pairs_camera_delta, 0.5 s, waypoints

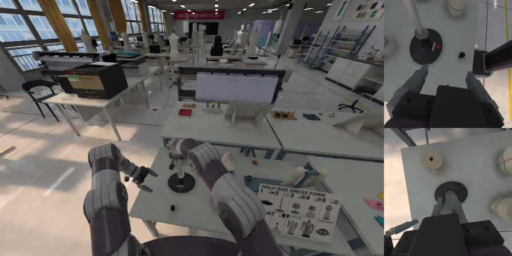R -83 204 851, 4 50 87, 100 5 -7, 22. L -251 350 821, 64 64 42, -9 61 -79, 94. Base. Camera 968, 0 -79 -62

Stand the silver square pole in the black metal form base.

R: position x=+1 y=+10 z=+8 grip=-22 | L: rotation rx=+0.0 ry=+0.0 rz=+0.0 | base forward=+0 left=+0 turn_left=+0.0
